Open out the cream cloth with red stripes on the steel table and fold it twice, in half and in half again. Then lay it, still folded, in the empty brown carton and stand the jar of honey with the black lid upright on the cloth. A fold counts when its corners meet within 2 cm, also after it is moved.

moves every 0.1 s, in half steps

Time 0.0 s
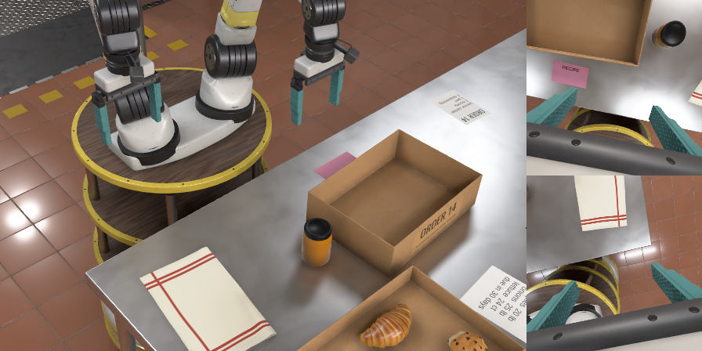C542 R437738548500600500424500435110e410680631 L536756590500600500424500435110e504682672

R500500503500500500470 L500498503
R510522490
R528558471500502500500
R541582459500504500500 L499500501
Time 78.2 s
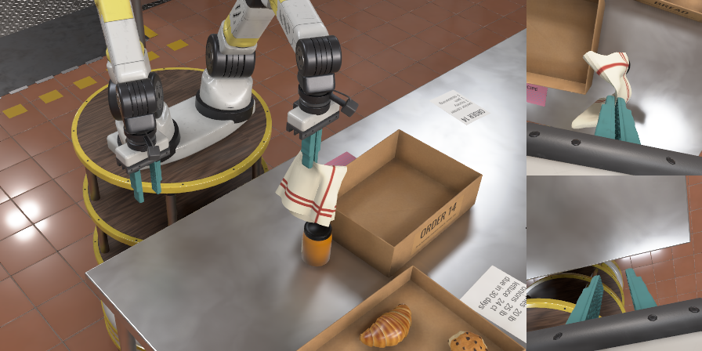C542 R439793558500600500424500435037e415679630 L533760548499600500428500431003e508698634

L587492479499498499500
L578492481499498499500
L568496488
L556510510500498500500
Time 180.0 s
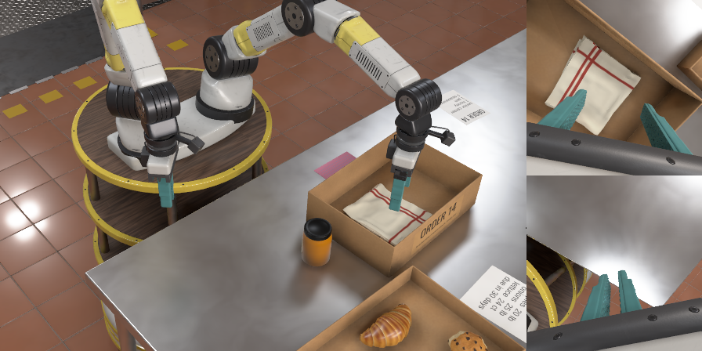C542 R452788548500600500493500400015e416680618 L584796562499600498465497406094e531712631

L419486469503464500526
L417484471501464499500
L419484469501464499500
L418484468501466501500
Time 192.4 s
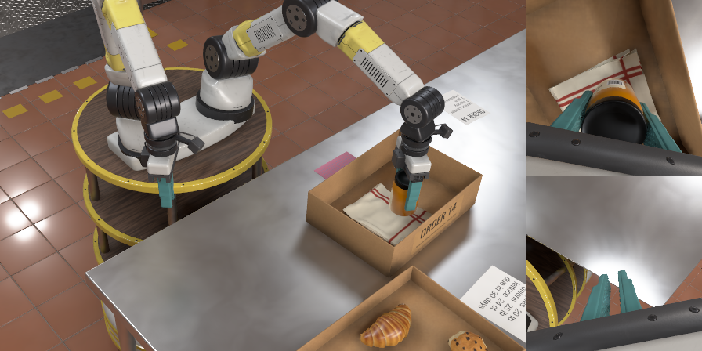C542 R452788548500600500493500400015e416680618 L592808574500600500517500401066e532711632

L499534501
L499522501
L499516501
L497512503
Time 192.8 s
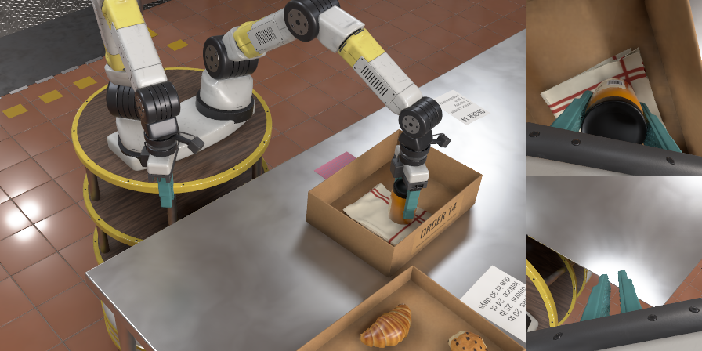C542 R452788548500600500493500400015e416680618 L592815574500600500517500401066e533713630

L499506501
L499498501
hold
hold
L500500503500500500530
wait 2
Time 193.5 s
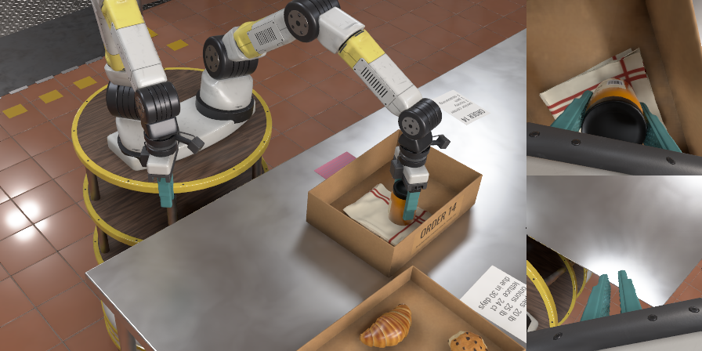C542 R452788548500600500493500400015e416680618 L592816574500600500517500401066e533714630

hold
hold
hold
hold
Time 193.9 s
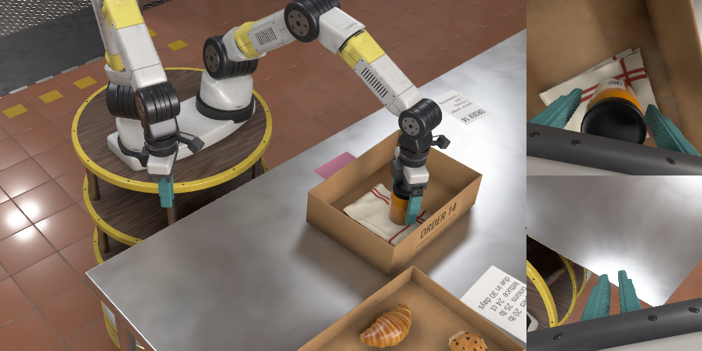C542 R452788548500600500493500400015e416680618 L592816574500600500517500401096e533714630

hold
L499498501
hold
L499496501
hold
L499492501
L499488501
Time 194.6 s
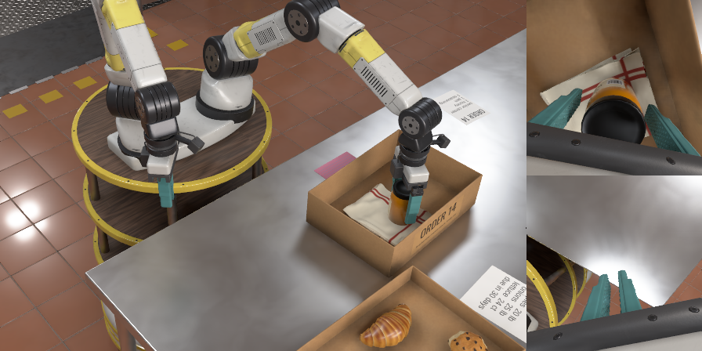C542 R452788548500600500493500400015e416680618 L592815574500600500517500401096e533714630

L500474503
L500456503
L497436503
L499418501
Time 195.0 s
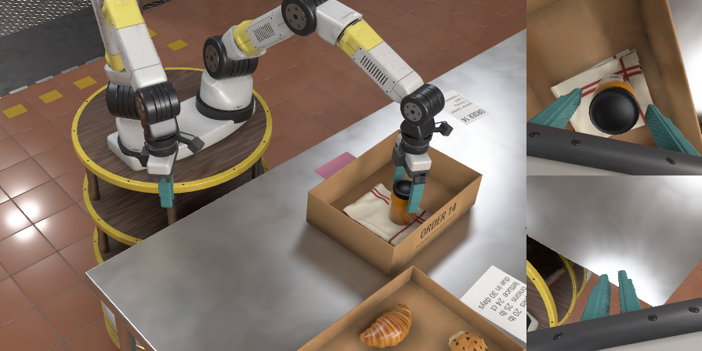C542 R452788548500600500493500400015e416680618 L592804574500600500517500401096e531711632

L503406506
L505404511
L519414529
L541438555
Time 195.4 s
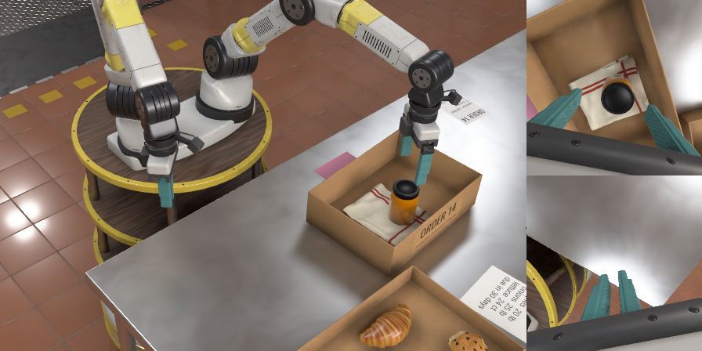C542 R452788548500600500493500400015e416680618 L596784578500600500517500401096e530707636

L556456574
L558466580
L545476562
L522490529
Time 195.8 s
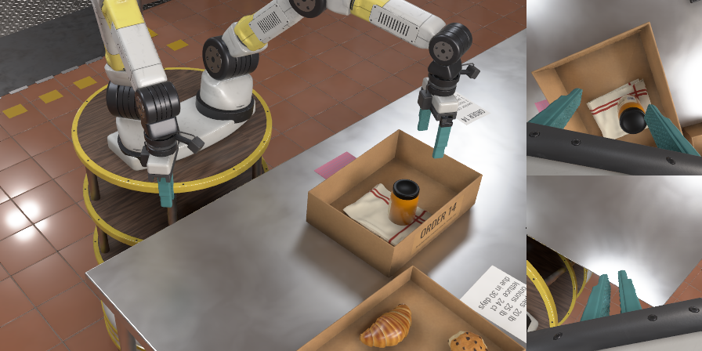C542 R452788548500600500493500400015e416680618 L607778592500600500517500402096e535705643

L504498507500500500500
hold
hold
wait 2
L496500501
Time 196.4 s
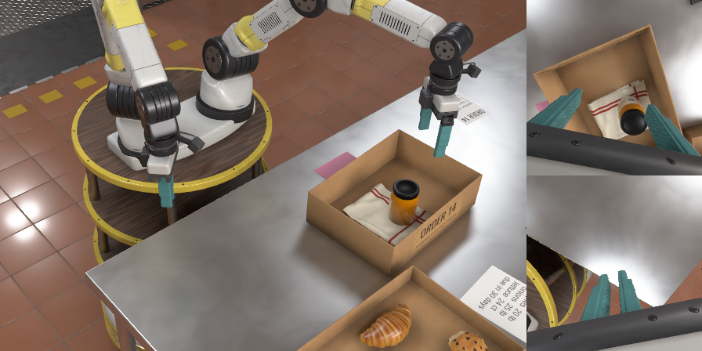C542 R452788548500600500493500400015e416680618 L607778592500600500517500402096e535705644

hold
hold
hold
hold
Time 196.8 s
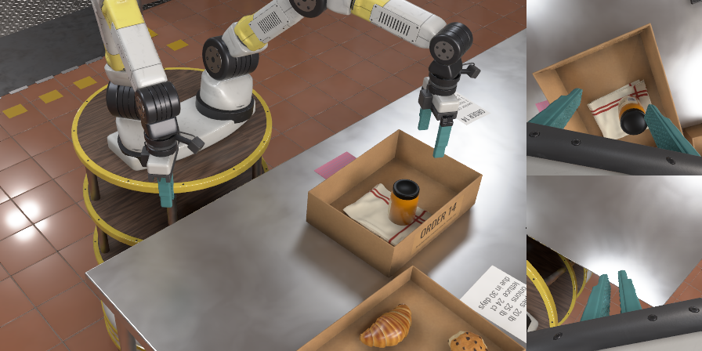C542 R452788548500600500493500400015e416680618 L607778592500600500517500402096e535705644

hold
hold
hold
hold
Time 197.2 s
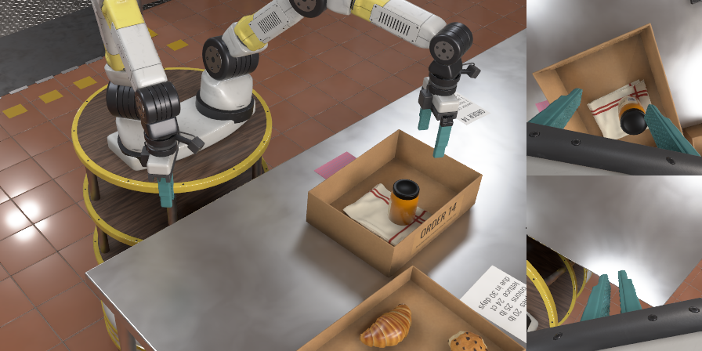C542 R452788548500600500493500400015e416680618 L607778592500600500517500402096e535705644

done
